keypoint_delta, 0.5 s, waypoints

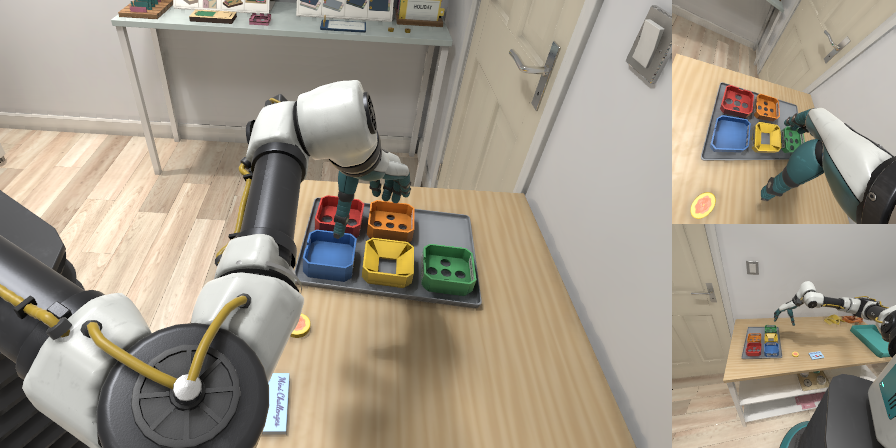R 57 429 525, -1 100 -1, 56 2 83, 96, tips 15 -12 123, 21 106 124, 4 106 125, -13 107 122, -28 104 102. Base. Camera 632, 3 66 75, 100 -4 0

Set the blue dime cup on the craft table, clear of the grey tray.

R502527504499498496499502495 B500500500
